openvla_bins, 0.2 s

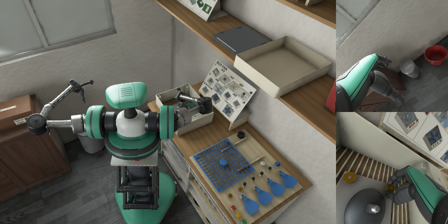R 184 -20 1980, -1 66 76, 98 -14 13, 17, tips 16 33 124, 24 63 125, 6 66 124, -9 40 62, -21 40 56. L -609 -112 1687, 0 67 74, 42 68 -61, 96, tips 15 12 123, 21 -106 124, 4 -106 125, -13 -107 122, -28 -104 102. Base. Camera 2271, -1 -67 -74

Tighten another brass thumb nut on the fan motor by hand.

127 128 128 127 184 192 4 128 128 128 128 128 128 128 128 128 128 128 128 128 128 128 128 128 128 128 128 128 255 128 128 128 128 128 128 128 128 128 128 128 128 128 128 128 128 128 128
